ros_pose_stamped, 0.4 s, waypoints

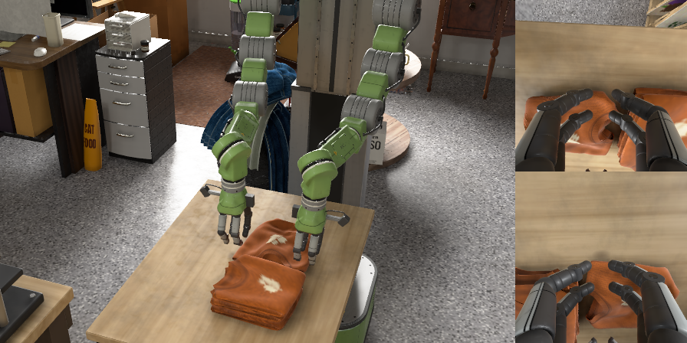R 604 -86 68, -1 3 -100, -100 0 1, 23, tips 18 -21 145, 18 18 145, -18 19 145, -18 -19 145. L 606 108 64, -1 -5 -100, 100 3 -1, 26, tips 18 22 146, 18 -20 146, -18 -20 146, -18 20 146. Base. Camera 1822 387 1024, -82 -28 -50, -33 94 1
right_pose: {position: {x: 0.6043, y: -0.0858, z: 0.0680}, orientation: {x: -0.705, y: 0.709, z: 0.013, w: 0.008}}
right_gripper: {position: 0.0225}
right_thumb: {thumb_x: 0.0183, thumb_y: -0.0207, thumb_z: 0.1452}
right_index: {index_x: 0.0184, index_y: 0.0179, index_z: 0.1448}
right_middle: {middle_x: -0.0184, middle_y: 0.0187, middle_z: 0.1447}
right_ring: {ring_x: -0.0184, ring_y: -0.0185, ring_z: 0.1447}
left_pose: {position: {x: 0.6061, y: 0.1080, z: 0.0636}, orientation: {x: 0.698, y: 0.716, z: -0.020, w: 0.013}}
left_gripper: {position: 0.0256}
left_thumb: {thumb_x: 0.0184, thumb_y: 0.0219, thumb_z: 0.1460}
left_index: {index_x: 0.0184, index_y: -0.0196, index_z: 0.1458}
left_middle: {middle_x: -0.0184, middle_y: -0.0201, middle_z: 0.1457}
left_ring: {ring_x: -0.0184, ring_y: 0.0199, ring_z: 0.1456}
base: {forward: 0.0000, left: 0.0000, turn_left: 0.000}

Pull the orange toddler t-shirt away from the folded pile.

right_pose: {position: {x: 0.6086, y: -0.0845, z: 0.0681}, orientation: {x: -0.705, y: 0.709, z: 0.011, w: 0.011}}
right_gripper: {position: 0.0295}
right_thumb: {thumb_x: 0.0183, thumb_y: -0.0228, thumb_z: 0.1465}
right_index: {index_x: 0.0184, index_y: 0.0227, index_z: 0.1469}
right_middle: {middle_x: -0.0184, middle_y: 0.0225, middle_z: 0.1468}
right_ring: {ring_x: -0.0184, ring_y: -0.0233, ring_z: 0.1468}
left_pose: {position: {x: 0.6112, y: 0.1047, z: 0.0637}, orientation: {x: 0.707, y: 0.707, z: -0.017, w: 0.017}}
left_gripper: {position: 0.0298}
left_thumb: {thumb_x: 0.0184, thumb_y: 0.0223, thumb_z: 0.1462}
left_index: {index_x: 0.0184, index_y: -0.0232, index_z: 0.1469}
left_middle: {middle_x: -0.0184, middle_y: -0.0229, middle_z: 0.1468}
left_ring: {ring_x: -0.0184, ring_y: 0.0228, ring_z: 0.1466}
